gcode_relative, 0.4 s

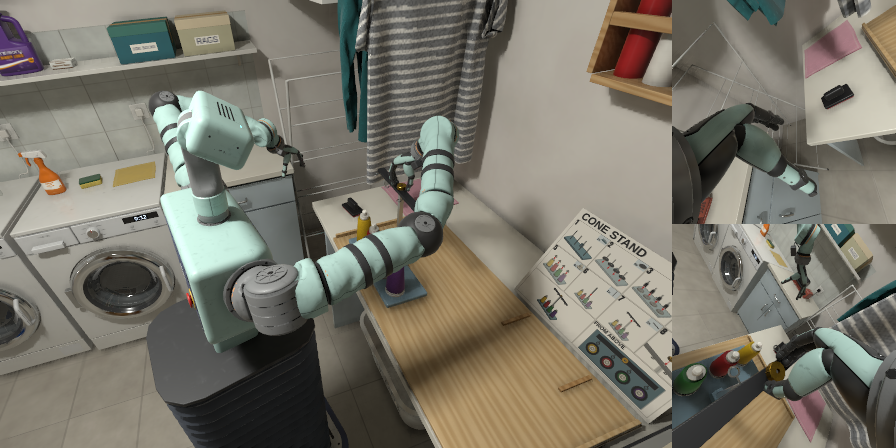R 534 15 320, 0 1 -100, -16 99 1, 33, tips 13 16 104, 20 62 105, 6 62 105. L 382 443 227, 0 0 -100, -94 -34 1, 81, tips 13 10 103, 18 -89 104, 3 -90 105. Base. Camera -52 -673 861, 38 70 -60, 86 -51 -6

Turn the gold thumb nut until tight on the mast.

T1 G91 G1 X0.1 Y0.5 Z-0.2 A-0.1 B0.2 C13.2 S32.7
T2 G91 G1 X-0.1 Y0.3 Z-0.1
